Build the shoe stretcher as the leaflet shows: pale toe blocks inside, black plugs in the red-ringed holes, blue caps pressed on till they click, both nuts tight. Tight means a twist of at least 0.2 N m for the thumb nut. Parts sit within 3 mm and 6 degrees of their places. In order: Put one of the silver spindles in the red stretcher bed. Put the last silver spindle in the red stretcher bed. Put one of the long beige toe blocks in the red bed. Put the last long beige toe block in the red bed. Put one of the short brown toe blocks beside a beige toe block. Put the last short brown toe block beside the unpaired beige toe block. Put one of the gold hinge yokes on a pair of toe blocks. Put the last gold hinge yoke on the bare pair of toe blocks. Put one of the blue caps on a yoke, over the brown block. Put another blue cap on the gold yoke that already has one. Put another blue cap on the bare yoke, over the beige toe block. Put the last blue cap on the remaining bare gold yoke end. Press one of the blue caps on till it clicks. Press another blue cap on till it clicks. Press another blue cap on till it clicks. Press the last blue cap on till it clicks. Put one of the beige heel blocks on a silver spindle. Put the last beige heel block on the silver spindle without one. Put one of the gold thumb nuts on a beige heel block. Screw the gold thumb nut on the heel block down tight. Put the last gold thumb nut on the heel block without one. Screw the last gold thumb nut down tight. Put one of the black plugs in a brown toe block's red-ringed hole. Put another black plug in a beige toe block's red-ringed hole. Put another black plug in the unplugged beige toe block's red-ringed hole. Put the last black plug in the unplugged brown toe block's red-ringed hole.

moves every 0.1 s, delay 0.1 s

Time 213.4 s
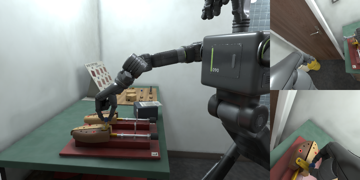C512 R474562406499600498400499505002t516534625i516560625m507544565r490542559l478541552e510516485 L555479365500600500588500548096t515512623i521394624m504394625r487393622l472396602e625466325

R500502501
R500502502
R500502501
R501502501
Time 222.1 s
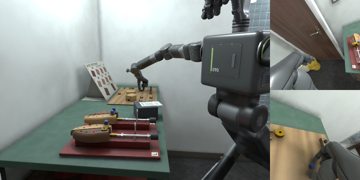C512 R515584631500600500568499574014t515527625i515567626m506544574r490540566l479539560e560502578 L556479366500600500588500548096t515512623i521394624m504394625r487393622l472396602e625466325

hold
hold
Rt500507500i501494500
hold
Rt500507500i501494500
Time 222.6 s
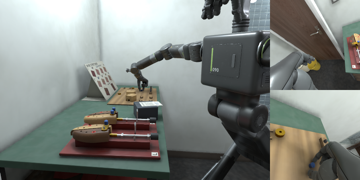C512 R514584630500600500568499574009t515530625i515564626m506544574r490540566l479539560e560502578 L556479366500600500588500548096t515512623i521394624m504394625r487393622l472396602e625466325

Rt500507500i501494500
Rt500504499i500496500
Rt500505498i500495498m500500499r500500499
Rt501507497i501492497m500500497r500500497l500500497
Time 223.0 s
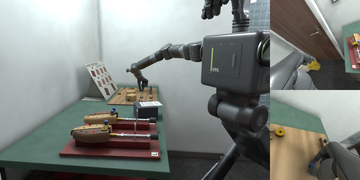C512 R514584630500600500568499574003t515534625i516560627m506544574r490540566l479539560e560502578 L556479366500600500588500548096t515512623i521394624m504394625r487393622l472396602e625466325

Ri501493497
R499493498t500509498i501492498m500500497r500500497l501500497
R499479498m500500497r500500497l501501498
R500463498m500500497l501501498e518498507
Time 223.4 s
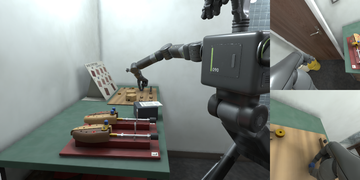C512 R514582630500600500568500574002t515534625i516559626m507544571r490540563l479539556e560501578 L556479366500600500588500548096t515512623i521394624m504394625r487393622l472396602e625466325

R500450498t501509498m500500497r500500497l500500498
R499445491499498500500m500500497r500501498l500500498
R496449478500494500500
R493459464500490500500
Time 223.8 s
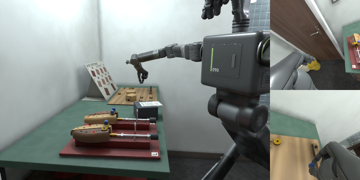C512 R514564628500600500566500575002t515535625i516560626m507544567r491541559l479540554e568500580 L556479366500600500588500548096t515512623i521394624m504394625r487393622l472396602e625466325

R490474451500486500500m500500498r499501499l500501499
R489487444500485500500
R489495440500484499500
R489498439500484499500
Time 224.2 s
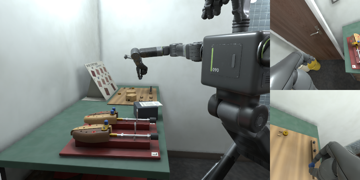C512 R510555609499600500552500586002t515535625i516560626m507545565r490542558l479541553e575498582 L556479366500600500588500548096t515512623i521394624m504394625r487393622l472396602e625466325

R489500439499483500500
R489500439499483500500e493504499
R489500439499483500500
R488499439499484500500
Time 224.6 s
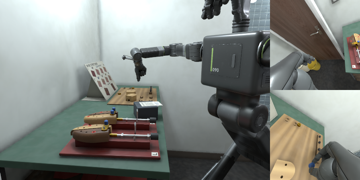C512 R507554586500600501531500595002t515535625i516560626m507545565r490542558l478541553e575498582 L556479366500600500588500548096t515512623i521394624m504394625r487393622l472396602e625466325

R488499439499484499500
R488499440499484499500
R489500439500483500500
R489500440500483500500
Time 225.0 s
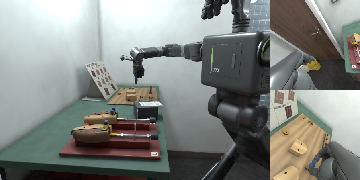C512 R502554563500600500509500600002t515535625i516560626m507545565r490542558l478541553e567499580 L556479366500600500588500548096t515512623i521394624m504394625r487393622l472396602e625466325

R489499441500484500500
R489499440499484500500
R489499441499484500500
R489499440499483500500
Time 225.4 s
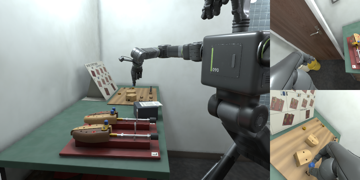C512 R498555539499600500487500599002t515535625i516560626m507545565r490542558l478541553e553501575 L556479366500600500588500548096t515512623i521394624m504394625r487393622l472396602e625466325

R489499440500483500500e458501473
R489499440500484500500e459498471
R488499440500484500500e459497466
R489500441500484499500e462498465
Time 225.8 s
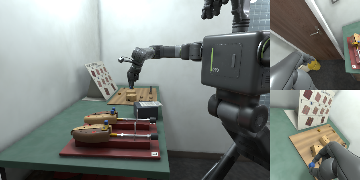C512 R494554516500600500465500594002t515535625i516560626m507545565r490542558l478541553e537502564 L556479365500600500588500548096t515512623i521394624m504394625r487393622l472396602e625466325

R489500441499483500500e465493462
R490499441499483500500e468485461
R490499441499484500500e470476456
R490499441500484500500e473471454
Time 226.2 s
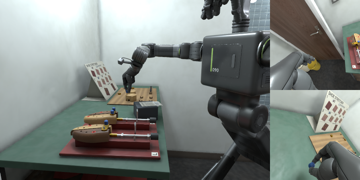C512 R490555492500600500444500583002t515535625i516560626m507545565r490542558l478541553e523499549 L555479365500600500588500548096t515512623i521394624m504394625r487393622l472396602e625466325

R489499442500484500500e477478454
R489498442500483500500e481487455
R490499442499484500500e484495456
R490498441499484501500
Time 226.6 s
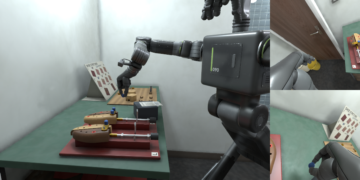C512 R486554469501600500428500569002t515535625i516560626m507545565r490542558l478541553e513491530 L555479365500600500588500548096t515512623i521394624m504394625r487393622l472396602e625466325

R490500441499484501500
R490499442499483500500
R490499442499483500500e494500456
R490499443499484501500e497498457
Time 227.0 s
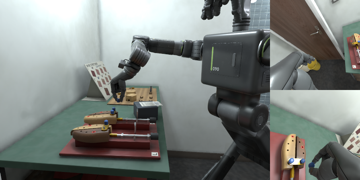C512 R482555445501600500414501551002t515535625i516560626m507545565r490542558l478541553e509491512 L555479365500600500588500548096t515512623i521394624m504394625r487393622l472396602e625465324

R490499443500484501500
R489497443499484501500
R490501443499483500500
R489500443499483500500
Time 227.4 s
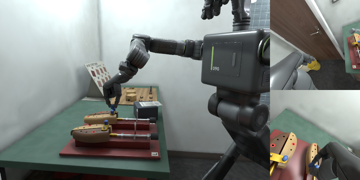C512 R477555422500600500405500531002t515535625i516560626m507545565r490542558l478541553e508491494 L555479365500600500588500548096t515512623i521394624m504394625r487393622l472396602e625465324

R489501443499483500500
R491503449499486501500
R493509462499489501500
R496510477499493501500
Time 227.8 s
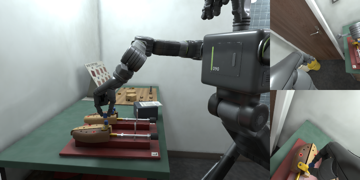C512 R474556400501600500401501510002t515535625i516560626m507545565r490542558l478541553e511494477 L555479365500600500588500548096t515512623i521394624m504394625r487393622l472396602e625465324

hold
R499501499
hold
hold
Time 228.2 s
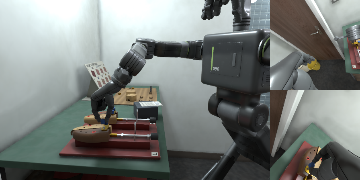C512 R473558396500600500400500506002t515535625i516560626m507545565r490542558l478541553e513497472 L555479365500600500588500548096t515512623i521394624m504394625r487393622l472396602e625465324

hold
hold
R501499502
R501499504
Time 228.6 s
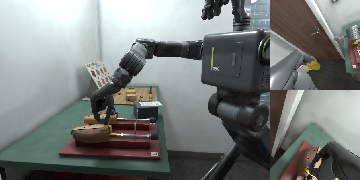C512 R473558396500600499400500506002t515535625i516560626m507545565r490542558l478541553e513497472 L555479365500600500588500548096t515512623i521394624m504394625r487393622l472396602e625465324

R501499504
hold
hold
R501499502
R502500503501500501500
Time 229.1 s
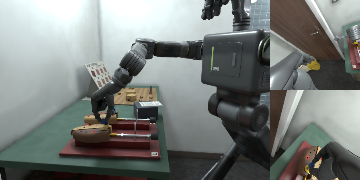C512 R473559396500600499400500506002t515535625i516560626m507545565r490542558l478541553e512497473 L555479365500600500588500548096t515512623i521394624m504394625r487393622l472396602e625465324

R503502504t502508498
R502503503501500501500
R501504502
R501504502
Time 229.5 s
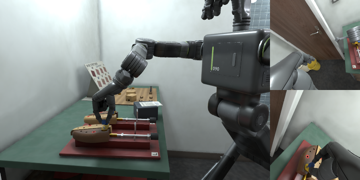C512 R474560397499600501400499506002t516535625i516560626m507545565r490542558l478541553e512497473 L555479365500600500588500548096t515512623i521394624m504394625r487393622l472396602e625465324

R501504502
R500503502
R500502501
R501502501
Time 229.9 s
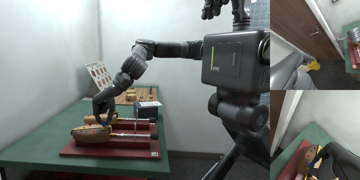C512 R474562397499600501400499506002t516535625i516560626m507545565r490542558l478541553e512498473 L555479365500600500588500548096t515512623i521394624m504394625r487393622l472396602e625465324

R501502501
R501502501
R500501501
R500502501
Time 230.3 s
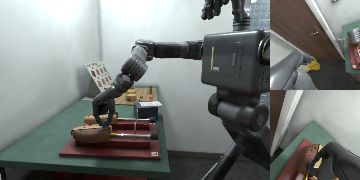C512 R474563397499600501400499506002t516535625i516560626m507545565r490542558l478541553e512499473 L555479365500600500588500548096t515512623i521394624m504394625r487393622l472396602e625465324

R500502501
R501502501
R501501501
Rt500508497
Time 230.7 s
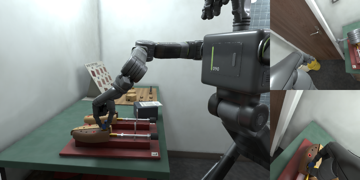C512 R474564397499600501400499506002t516535625i516560626m507545565r490542558l478541553e512500473 L555479365500600500588500548096t515512623i521394624m504394625r487393622l472396602e625465324

hold
hold
hold
Rt500506499i501493498
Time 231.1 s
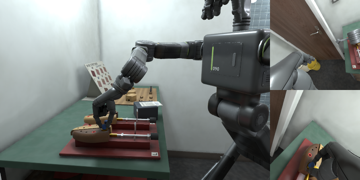C512 R474564397499600501400499506002t515535624i516560626m507545565r490542558l478541553e512500473 L555479365500600500588500548096t515512623i521394624m504394625r487393622l472396602e625465324

Rt500502499i500497499
Rt500499500i500501500
hold
Rt501499500i500502500
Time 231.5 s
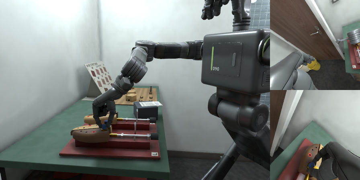C512 R474564397499600501400499506004t515534625i515561626m507545565r490542558l478541553e512500473 L555479365500600500588500548096t515512623i521394624m504394625r487393622l472396602e625465324

Rt500498500i499502500
Rt500495500i499505500m500500501r500500501l500500501
R500499502t500494500i500505500m500499505r500500502l500499503
Rl500499504
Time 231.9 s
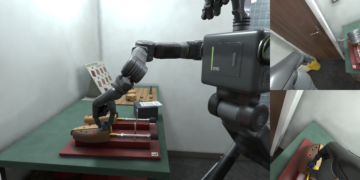C512 R474564397499600501400499506009t515531625i515564626m507544566r490542559l478541553e512500473 L555479365500600500588500548096t515512623i521394624m504394625r487393622l472396602e625465324

Rt500498500m499501504r500500502l500500503
Rm499501503r500500502l500500502
R501499501m500500502l500500502
Rm500500502r500500502
R501494501m500500502r500500502
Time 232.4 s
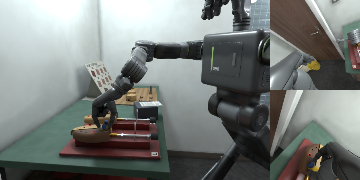C512 R474564397499600501400499506013t515527625i515567626m506544572r490542562l478540557e512500473 L555479365500600500588500548096t515512623i521394624m504394625r487393622l472396602e625465324

R501488501m500500502r500500502
R500485502
R499487502499500499500r500499501l501499501
R499491502r500499501
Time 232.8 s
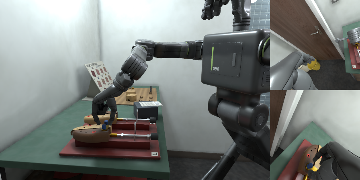C512 R474561397499600501400499506013t515527625i515567626m506544574r490542564l478540558e512499473 L555479365500600500588500548096t515512623i521394624m504394625r487393622l472396602e625465324

hold
Rr500499501
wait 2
Rt503501500i499502500m500500501
Rt525513497i500522500m499500514r500500502l500500501
